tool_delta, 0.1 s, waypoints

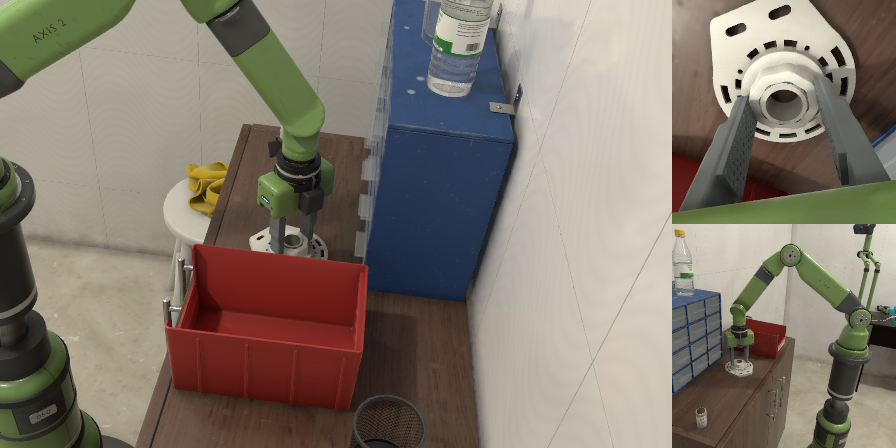R 4 748 824, -1 100 0, 75 0 66, 47. Camera 776, 6 65 76, 100 -10 0

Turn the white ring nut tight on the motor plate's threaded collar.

R500500504500500538486
